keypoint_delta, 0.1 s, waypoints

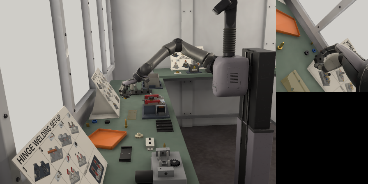R -95 403 1473, -23 97 -6, -94 -24 -22, 24, tips 12 21 104, 21 58 105, 4 57 105, -9 36 47. Base. Camera 1403, -1 25 97, 100 5 0

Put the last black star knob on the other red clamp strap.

R524500530484496500517503492t505534483i496479493m500483493r500500500 B500500500
